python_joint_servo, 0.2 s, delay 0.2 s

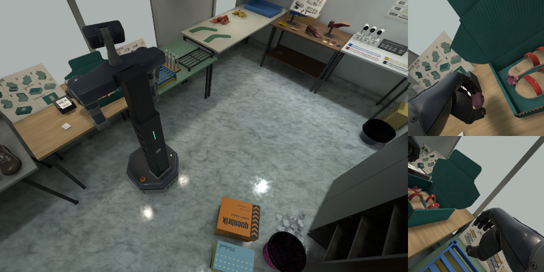R joints 42 10 9 108 62 -90 -60, 441 -332 949, 45 21 -87, 78 37 50, 50, tips 15 14 124, 21 80 125, 4 79 125, -13 80 121, -27 82 109. L joints -8 17 4 112 -5 -89 4, 493 179 922, 4 1 -100, -100 -4 -4, 37, tips 15 -17 124, 21 -68 125, 4 -70 126, -13 -64 121, -28 -65 109. Torso joints 596. Base. Camera -930 407 1976, 36 -47 -80, -75 -66 5
right.servo_j([0.738, 0.171, 0.157, 1.881, 1.083, -1.572, -1.051])
right.gripper.move(0.050)
right.move_thumb(0.015, 0.014, 0.124)
right.move_index(0.021, 0.080, 0.125)
right.move_middle(0.004, 0.079, 0.125)
right.move_ring(-0.013, 0.080, 0.121)
right.move_little(-0.027, 0.082, 0.109)
left.servo_j([-0.132, 0.295, 0.064, 1.947, -0.090, -1.561, 0.073])
left.gripper.move(0.037)
left.move_thumb(0.015, -0.017, 0.124)
left.move_index(0.021, -0.068, 0.125)
left.move_middle(0.004, -0.070, 0.126)
left.move_ring(-0.013, -0.064, 0.121)
left.move_little(-0.028, -0.065, 0.109)
torso.move(0.596)
base.move(0.000, 0.000, 0.000)

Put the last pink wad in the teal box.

right.move_index(0.020, 0.079, 0.125)
right.move_little(-0.028, 0.082, 0.109)
left.servo_j([-0.329, 0.469, 0.001, 1.808, -0.268, -1.637, 0.328])
left.gripper.move(0.022)
left.move_thumb(0.015, -0.023, 0.123)
left.move_index(0.021, -0.066, 0.124)
left.move_middle(0.004, -0.066, 0.125)
